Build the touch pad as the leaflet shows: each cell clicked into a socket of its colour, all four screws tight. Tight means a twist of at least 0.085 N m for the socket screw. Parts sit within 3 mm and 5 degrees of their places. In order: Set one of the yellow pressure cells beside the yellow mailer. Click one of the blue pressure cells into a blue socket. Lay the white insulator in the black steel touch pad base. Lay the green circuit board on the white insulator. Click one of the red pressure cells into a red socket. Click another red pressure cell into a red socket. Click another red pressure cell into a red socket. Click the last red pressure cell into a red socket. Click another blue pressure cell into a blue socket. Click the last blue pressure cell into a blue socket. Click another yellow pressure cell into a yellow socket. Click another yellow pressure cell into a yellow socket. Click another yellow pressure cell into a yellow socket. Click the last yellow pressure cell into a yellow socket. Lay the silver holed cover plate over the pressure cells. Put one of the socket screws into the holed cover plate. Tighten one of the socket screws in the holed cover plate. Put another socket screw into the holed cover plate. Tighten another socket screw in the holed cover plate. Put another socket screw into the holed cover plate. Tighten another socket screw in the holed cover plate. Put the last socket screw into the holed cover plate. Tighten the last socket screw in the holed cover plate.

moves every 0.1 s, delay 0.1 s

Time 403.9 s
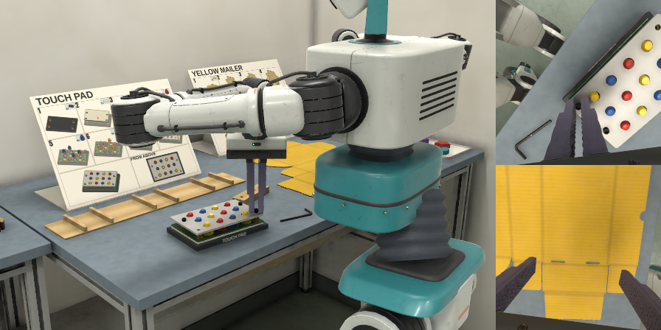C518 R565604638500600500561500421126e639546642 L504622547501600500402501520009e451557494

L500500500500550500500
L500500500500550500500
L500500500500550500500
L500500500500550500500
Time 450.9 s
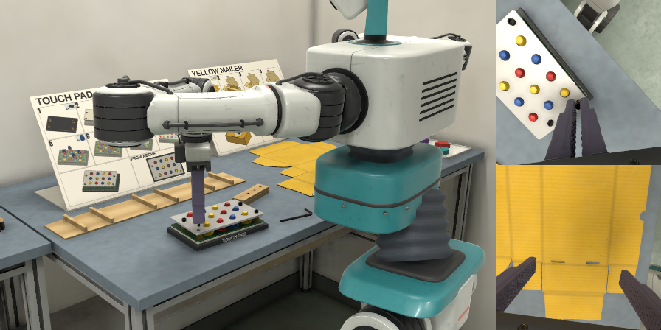C518 R565604638500600500561500421126e639546642 L475618524499600501513501401008e454546452

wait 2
L499501500
L499502500
L500503499
L500503499
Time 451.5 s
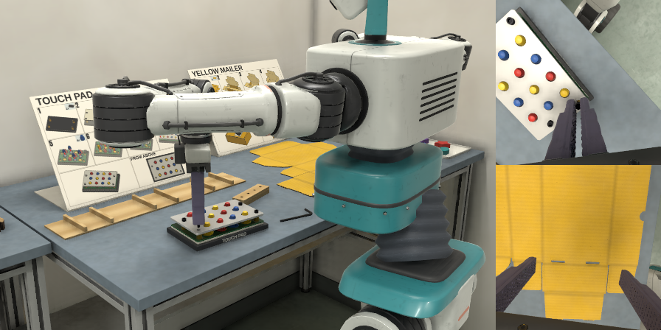C518 R565604638500600500561500421126e639546642 L475619524499600501513501401008e454546452

L500502500
L500502500
L500503500
L500504500
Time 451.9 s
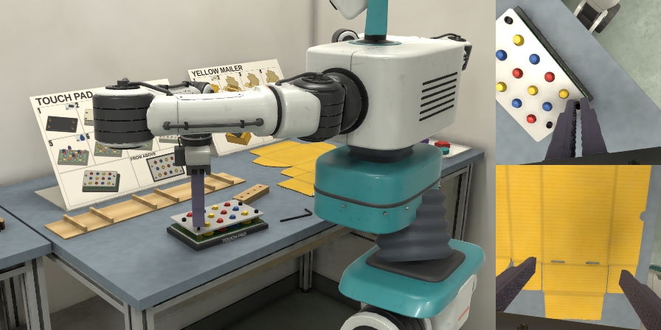C518 R565604638500600500561500421126e639546642 L475620524499600500513500401008e454547452

L500503500
L500502500
L500503500
L500500500
hold
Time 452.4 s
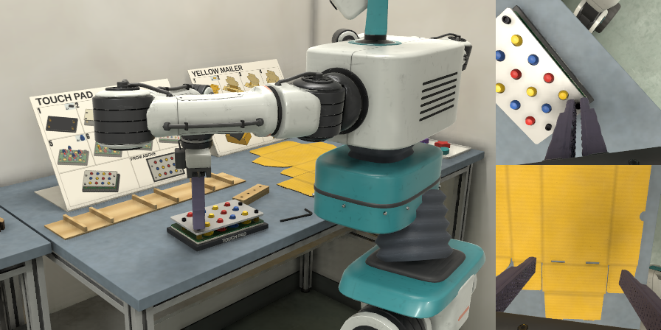C518 R565605638500600500561500421126e639546642 L475621524499600501513501401008e454547452

hold
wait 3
L500500500500512500500
L500500500500526500500
L500501500500539500500
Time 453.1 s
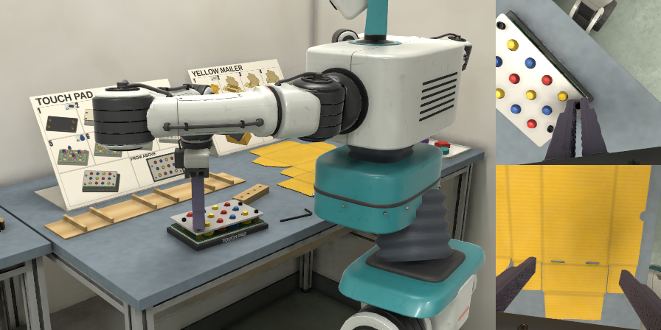C518 R565604638500600500561500421126e639546642 L475621524500600501494501400008e455547452

L500501500500548500500
L500501500499552500500e499498501
L500501500499553500500
L500500500500553500500
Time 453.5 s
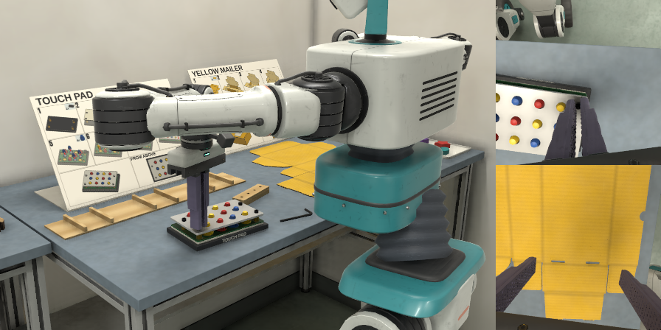C518 R565604638500600500561500421126e639546642 L475621523500600500427500432008e454547452

L499500500500553500500
Re500500499 L499500500500553500500e500497501
L499500500499553500500
L499500500500553500500
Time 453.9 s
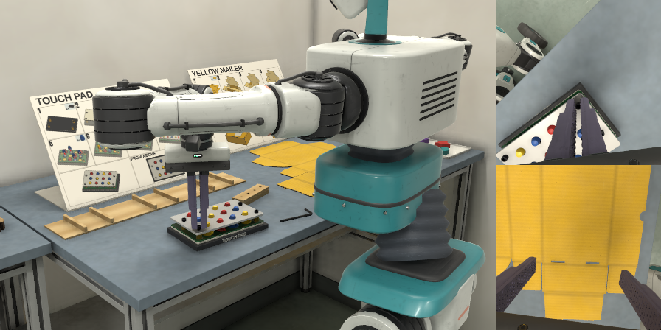C518 R565605638500600500561500421126e639546642 L474621523501600500400501506008e454546452

L499501500500553500500
L499501500500552501500
L499501500500552501500e500497501
L499501500500553500500
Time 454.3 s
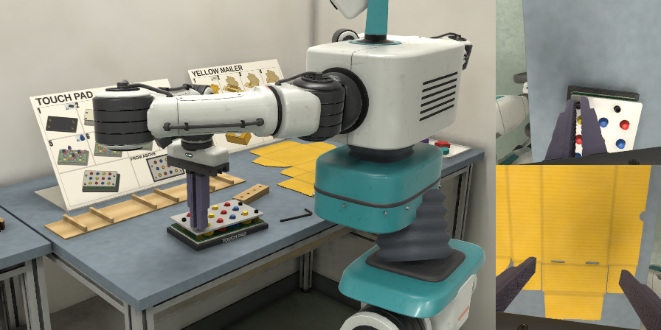C518 R565604638500600500561500421126e639546642 L473621523500600499427501568008e454547452

L499501500500553500500
L499501500500553500500
L499501500500553500500
L499501501500553500500e500497502
